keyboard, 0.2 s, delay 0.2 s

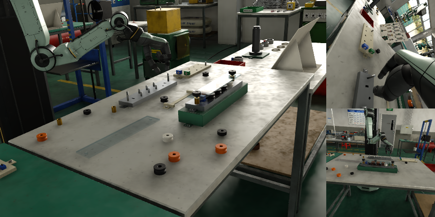R -28 354 1356, 25 94 -25, 87 -10 48, 11, tips 19 35 149, 21 78 150, 8 52 88, -14 48 80. Base. Camera 435, -2 37 93, 100 6 0

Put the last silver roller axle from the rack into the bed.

> d27 w35
